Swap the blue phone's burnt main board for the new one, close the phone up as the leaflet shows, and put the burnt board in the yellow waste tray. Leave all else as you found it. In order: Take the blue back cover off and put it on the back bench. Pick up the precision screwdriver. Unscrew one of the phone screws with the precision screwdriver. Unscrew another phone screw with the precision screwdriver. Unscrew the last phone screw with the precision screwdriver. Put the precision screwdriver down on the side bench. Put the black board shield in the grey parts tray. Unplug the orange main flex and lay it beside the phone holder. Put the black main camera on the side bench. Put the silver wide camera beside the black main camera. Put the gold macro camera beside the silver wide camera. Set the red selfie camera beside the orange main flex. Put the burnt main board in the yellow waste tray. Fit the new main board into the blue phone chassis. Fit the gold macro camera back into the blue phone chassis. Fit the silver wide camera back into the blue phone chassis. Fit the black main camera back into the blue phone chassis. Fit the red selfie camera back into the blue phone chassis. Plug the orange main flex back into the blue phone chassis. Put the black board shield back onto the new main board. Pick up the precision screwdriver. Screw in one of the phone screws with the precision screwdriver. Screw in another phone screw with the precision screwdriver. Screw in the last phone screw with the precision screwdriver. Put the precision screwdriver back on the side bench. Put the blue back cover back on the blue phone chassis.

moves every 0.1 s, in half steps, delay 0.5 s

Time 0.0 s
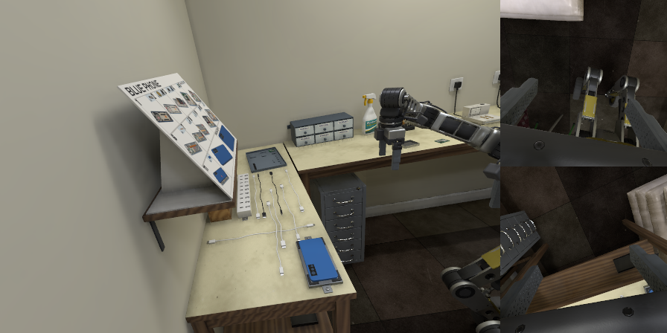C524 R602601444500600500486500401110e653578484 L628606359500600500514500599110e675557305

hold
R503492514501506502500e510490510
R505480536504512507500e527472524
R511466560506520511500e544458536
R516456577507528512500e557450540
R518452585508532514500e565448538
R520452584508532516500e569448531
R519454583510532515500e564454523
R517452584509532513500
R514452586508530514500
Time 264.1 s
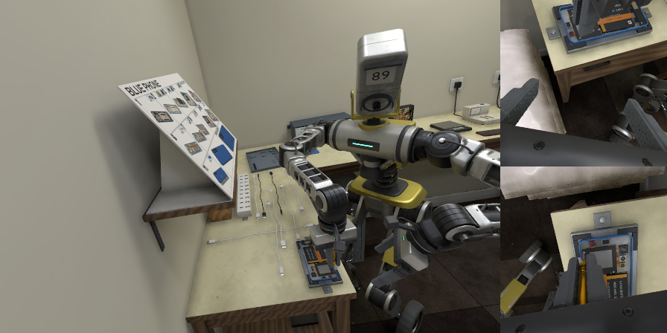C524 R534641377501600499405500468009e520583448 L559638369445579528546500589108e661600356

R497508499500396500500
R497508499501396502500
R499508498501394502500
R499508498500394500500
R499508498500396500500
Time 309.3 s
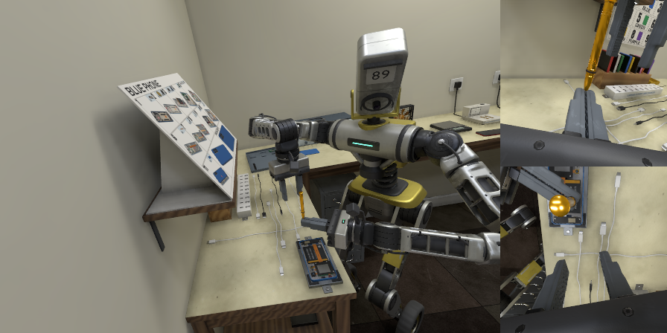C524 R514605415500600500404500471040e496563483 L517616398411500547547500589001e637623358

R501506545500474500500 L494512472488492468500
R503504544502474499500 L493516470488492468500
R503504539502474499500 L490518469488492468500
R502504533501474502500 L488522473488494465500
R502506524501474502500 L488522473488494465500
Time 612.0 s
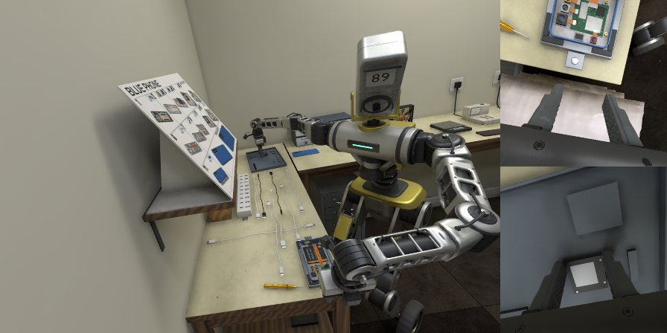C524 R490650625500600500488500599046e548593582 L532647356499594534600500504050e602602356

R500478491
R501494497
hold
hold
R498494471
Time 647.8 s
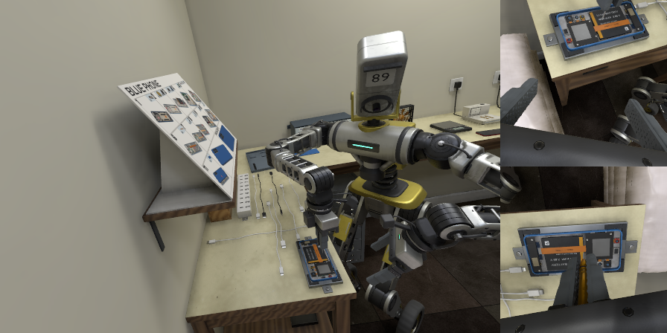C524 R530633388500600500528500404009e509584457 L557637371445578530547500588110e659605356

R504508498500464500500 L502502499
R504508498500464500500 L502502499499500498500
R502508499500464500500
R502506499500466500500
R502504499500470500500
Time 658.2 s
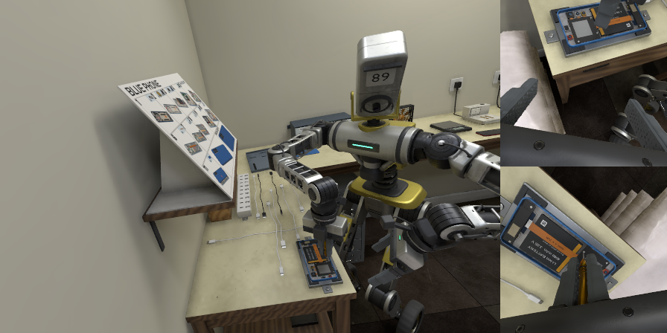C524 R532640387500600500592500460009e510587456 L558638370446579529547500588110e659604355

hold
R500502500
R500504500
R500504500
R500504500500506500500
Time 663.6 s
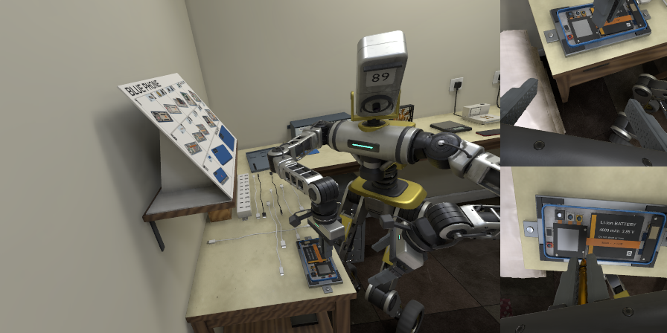C524 R532640387500600500448500585009e511589455 L558638370446579529547500588110e659605355

R500500500500394500500
R500500500500394500500
R500500500500394500500
R498500501500394500500
R500500500500394500500
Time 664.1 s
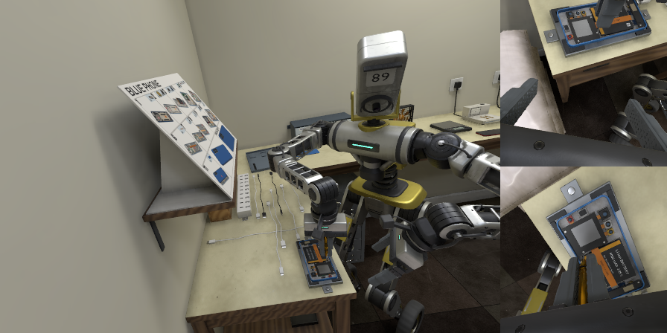C524 R531640386500600500400500491009e511589455 L558638370446579529547500588110e659605355

R500500500500396500500
R500500500500396500500
R500500500500394500500
R500500500500394500500
R500500500500394500500
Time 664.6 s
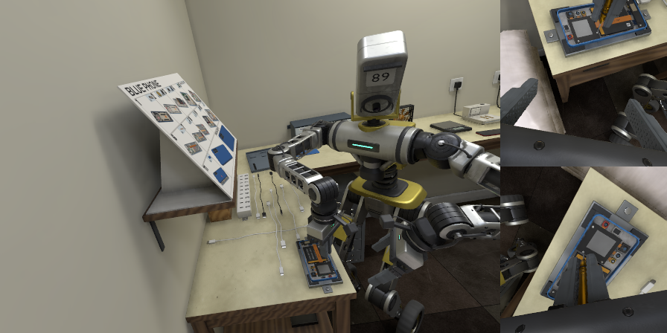C524 R531640387500600500447500415009e511588456 L558638370446579529547500588110e659605355

R501500502500394500500
R500498500500394500500
R500498500501396502500
R500500500501396502500
R500500500500402500500
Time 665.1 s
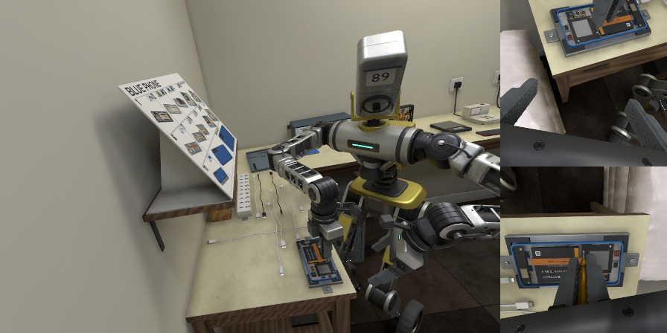C524 R531640386500600500544500410009e510588456 L558638370446579529547500588110e659605355

R500500500500438500500
hold
hold
hold
R500502500
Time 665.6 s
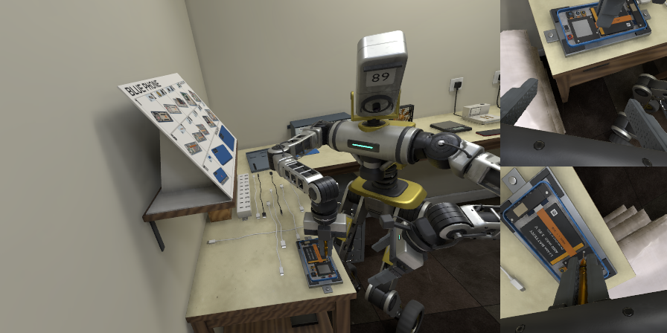C524 R532640387500600500599500489009e510587456 L558638370446579529547500588110e659605355

hold
R502502499
hold
hold
hold
R500502500
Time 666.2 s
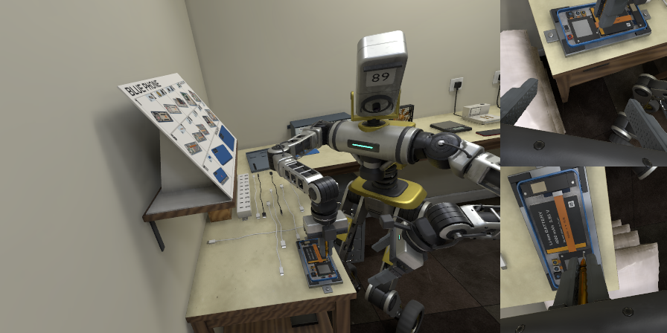C524 R532640387500600500600501507009e510587456 L558638370446579529547500588110e659605355

hold
R500504500
R500504500500506500500
R500504500500544500500
R500504500500586500500
R500506500500602500500
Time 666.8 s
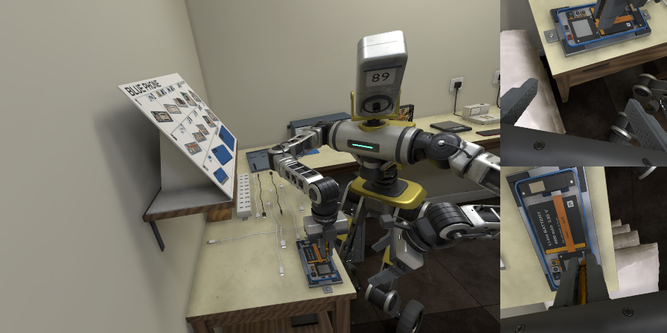C524 R532641386500600500600500506009e511588456 L558638370446579529547500588110e659605355

R500506500499606498500
R500506500499606498500
R500504500500606500500e500510500
R500504500500606500500 Le502494499
R500504500499608498500
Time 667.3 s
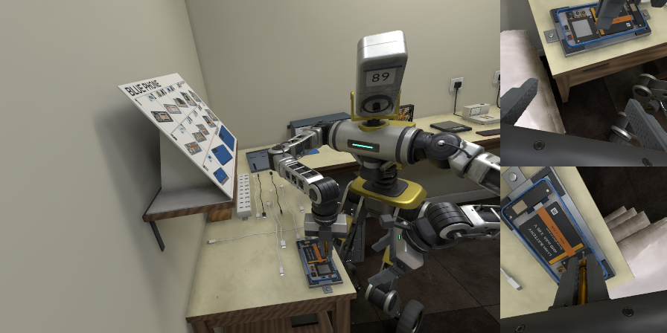C524 R532641386499600500589501455009e511588455 L558638370446579529547500588110e659605355

R500504500499608498500
R500504500500606500500
R500506500500606500500
R502506499499606498500
R502506499499606498500
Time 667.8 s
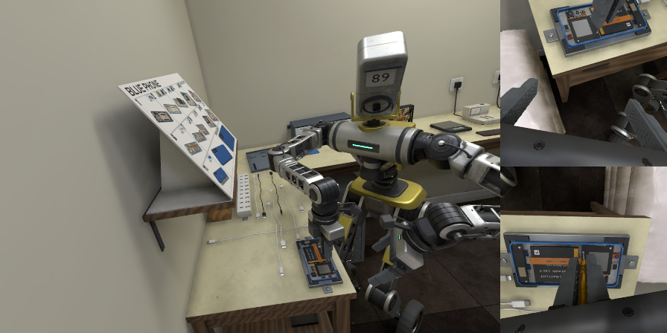C524 R532641386499600500508500400009e511588456 L558638370446579529547500588110e659604355

R502506499499606498500
R502506499500604500500
R502506499500604500500e502512499
R502506499499606498500
R502506499499606498500
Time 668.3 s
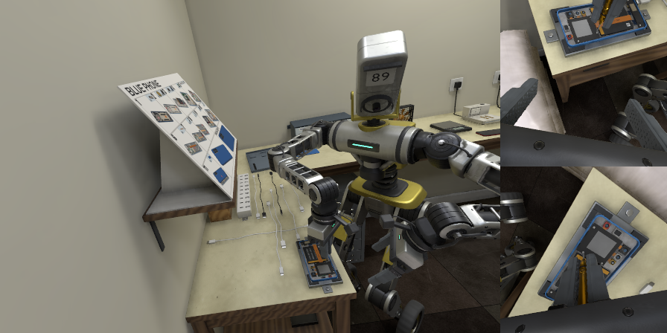C524 R531641386500600500420500441009e511589455 L558638370446579529547500588110e659604355

R502506499499606498500
R502506499500606500500
R502506499500606500500
R500506500499606498500
R500506500499606498500
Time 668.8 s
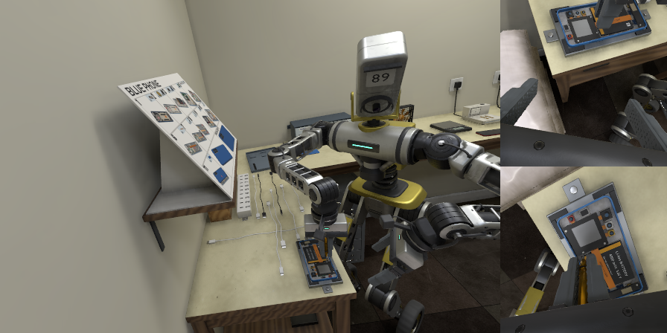C524 R531641387500600500407500536009e511590455 L558638370446579529547500588110e659604355

R500506500500606500500
R500506500500606500500
R500506500500606500500
R500506500500606500500
R500506500500598500500
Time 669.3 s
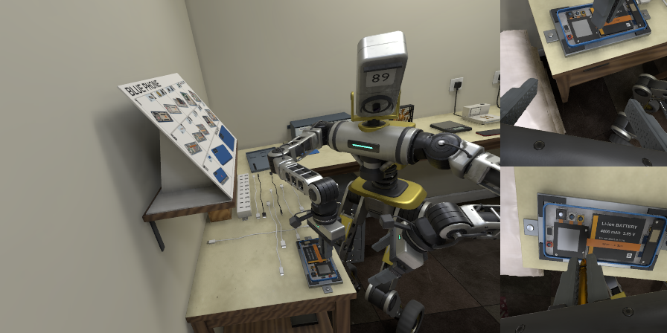C524 R532641387500600500482501598009e511591456 L558638370446579529547500588110e659604355

R500506500500560500500
R500506500502522499500
hold
R500506500500500500500
hold
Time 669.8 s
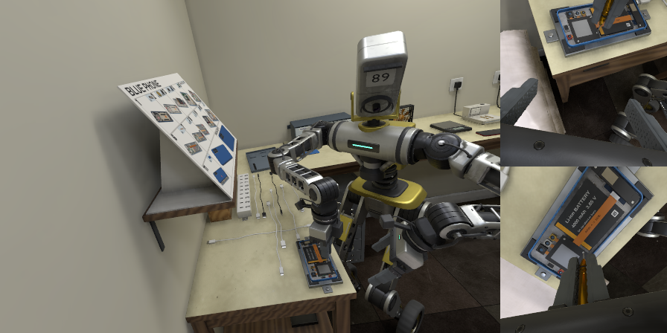C524 R532641387499600499572501569009e511591456 L558638370446579529547500588110e659604355

hold
R500504500
R500502500
R500500500
R499498498500492500500
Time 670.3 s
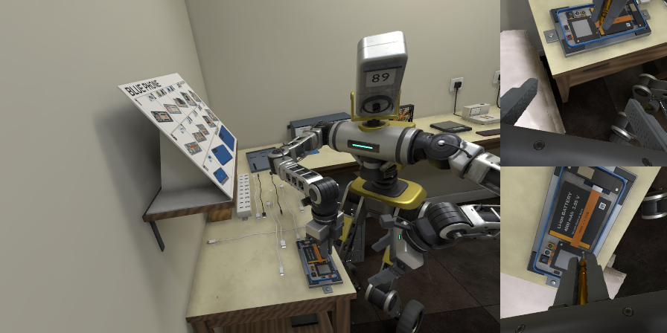C524 R532641387499600500579501562009e511591455 L558638370446579529547500588110e659604355

R499498498500454500500
R500498500500414500500
R500498500500398500500
R500500500500394500500
R500500500500394500500
R501500502500394500500
R501500502500394500500
R500500500500394500500
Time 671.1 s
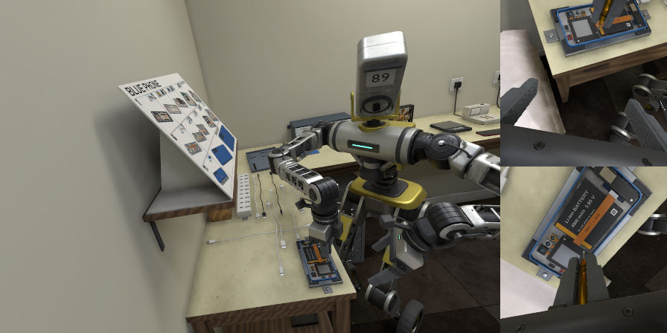C524 R532640386500600500535500594009e511590455 L558638370446579529547500588110e659604355

R499500498500396500500
R500500500500396500500
R500500500500394500500
R500500500500394500500
R500500500500394500500
